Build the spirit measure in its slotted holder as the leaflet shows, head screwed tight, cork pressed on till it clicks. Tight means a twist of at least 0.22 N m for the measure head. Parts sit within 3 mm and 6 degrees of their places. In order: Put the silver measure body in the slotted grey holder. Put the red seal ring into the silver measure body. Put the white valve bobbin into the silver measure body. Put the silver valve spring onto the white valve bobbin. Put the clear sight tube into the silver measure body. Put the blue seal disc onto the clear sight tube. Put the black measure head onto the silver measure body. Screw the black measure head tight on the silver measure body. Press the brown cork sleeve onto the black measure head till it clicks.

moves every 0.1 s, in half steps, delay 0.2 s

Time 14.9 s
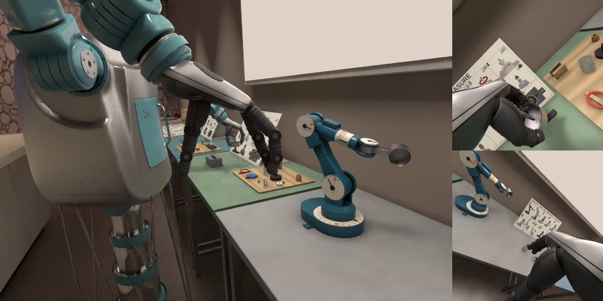C513 R498525336500600500600500498096t515488623i521606624m504606625e427423341 L505570590500600500405500468048t516487625i521423625m504425626e425481582

L410502554
L415502551
L430510543
L448518533
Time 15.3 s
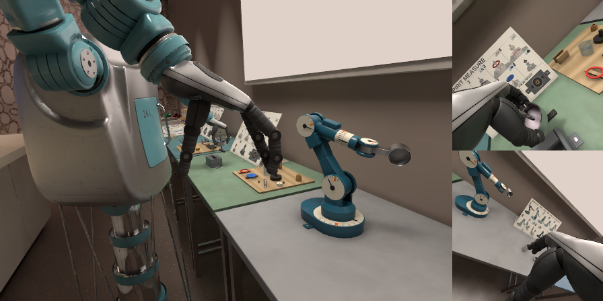C513 R498525336500600500600500498096t515488623i521606624m504606625e427423341 L487570602500600500405500468048t516487625i521423625m504425626e416472581

L470524519
L485526508
L496518501
hold
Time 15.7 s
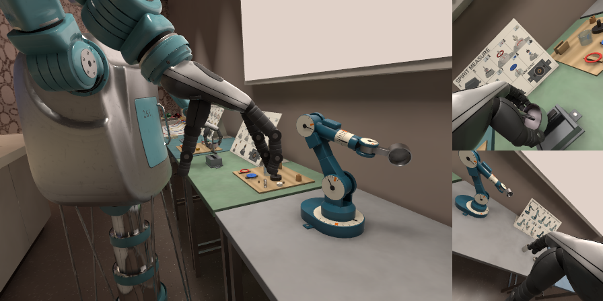C513 R498525336500600500600500498096t515488623i521606624m504606625e427423341 L477574608500600500405500468048t516487625i521424625m504425626e417468580

hold
L500500500
hold
L500504498
L497512495
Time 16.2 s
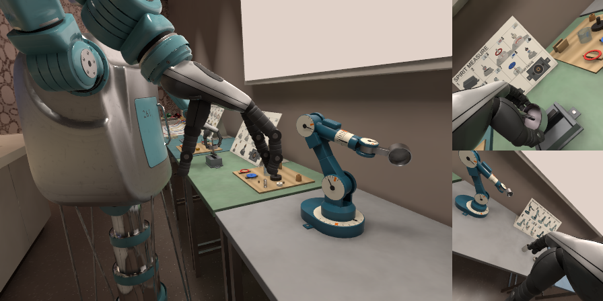C513 R498525336500600500600500498096t515488623i521606624m504606625e427423341 L477576608500600500405500468048t516487625i521424625m504425626e417471581

L496520493
L497524497
L500528500
L500534500
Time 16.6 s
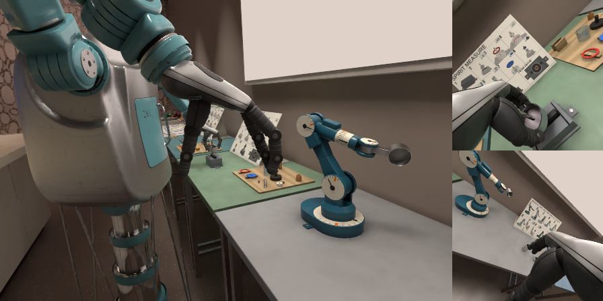C513 R498525336500600500600500498096t515488623i521606624m504606625e427423341 L476579607500600500405500468048t516487625i521423625m504425626e415473581

L500534500
L500526500
L500516500
hold
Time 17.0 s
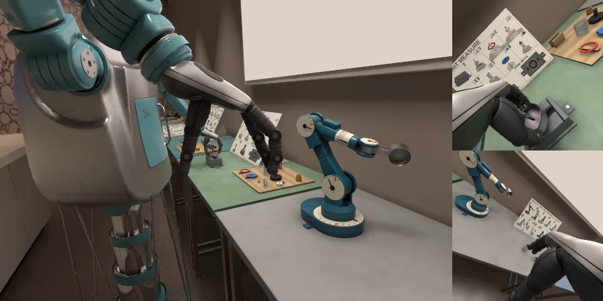C513 R498525336500600500600500498096t515488623i521606624m504606625e427423341 L476586607500600500405500468048t516487625i521424625m504425625e415480581

hold
hold
L500500498
L501500496t500488498i499507499m501506498
L501498496t500496500i500502500m500502500
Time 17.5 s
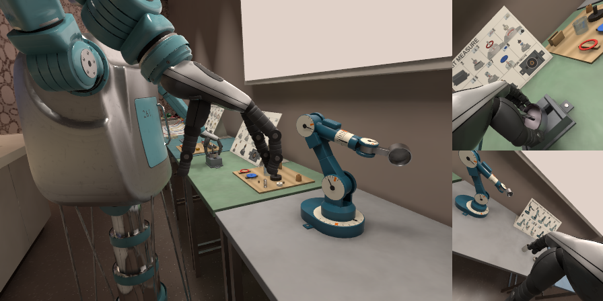C513 R498525336500600500600500498096t515488623i521606624m504606625e427423341 L476587607500600500405500468048t516487625i521424625m504425625e415482581

L501496498t500501500i500499500m500499500
L500496500t500501500i500499500m500498500
L500492500t500501500i500498500m500498500
Re500500502 L498476500t500502500i500498500m500498500e500476498
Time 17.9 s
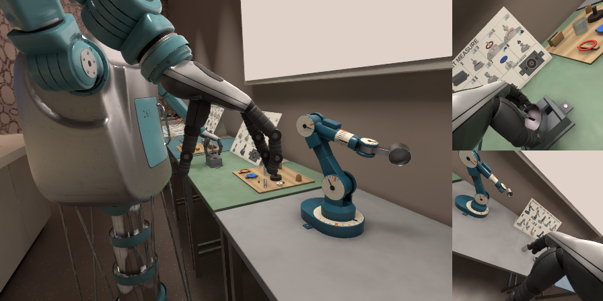C513 R498525336500600500600500498096t515488623i521606624m504606625e427423341 L476587607500600500405500468050t515489625i521423625m504424626e413483581

L500456498t500505500i500494500m500493500e495462495
Re500500502 L504432493500494500500t500509500i500489500m500487500e463464490
L511416485500486500500t500501500i500497500m500496500e432482483
L523436466498476500500t500499500i500498500m500498500e437510484
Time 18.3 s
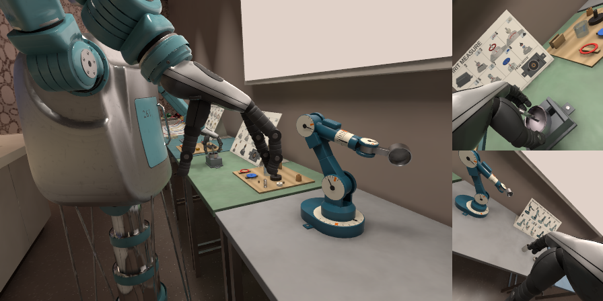C513 R498525336500600500600500498096t515488623i521606624m504606625e427424340 L476582607500600500405500468056t515491625i521419625m504420626e412478581

L536464451498470500500t500497500e463532492
L544488444500466500500e496542501
L548496441502464500500e516540507
L548502441500462500500
